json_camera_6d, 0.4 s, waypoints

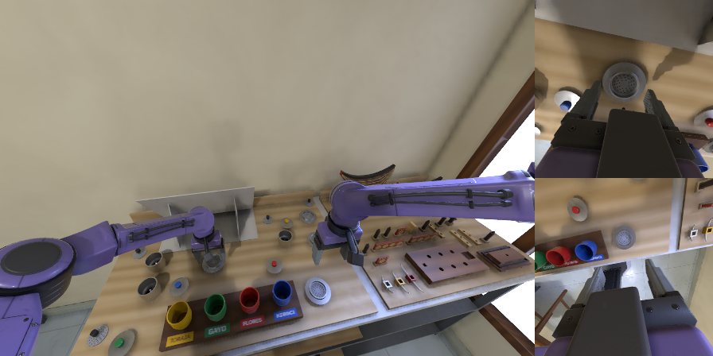R 175 216 513, 0 81 58, 98 -10 15, 74. L -213 301 708, 0 81 58, 98 -11 16, 78. Base. Camera 716, 0 -81 -58
{"right": {"position": [0.175, 0.216, 0.513], "rotation": [-0.177, -0.574, 0.799, 0.984, -0.100, 0.146], "gripper": 0.074}, "left": {"position": [-0.213, 0.301, 0.708], "rotation": [-0.192, -0.570, 0.799, 0.981, -0.113, 0.155], "gripper": 0.078}, "base": [0.000, 0.000, 0.000]}

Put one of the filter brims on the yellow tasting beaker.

{"right": {"position": [0.175, 0.216, 0.513], "rotation": [-0.177, -0.574, 0.800, 0.984, -0.100, 0.146], "gripper": 0.074}, "left": {"position": [-0.213, 0.321, 0.722], "rotation": [-0.192, -0.570, 0.799, 0.981, -0.112, 0.155], "gripper": 0.046}, "base": [0.000, 0.000, 0.000]}
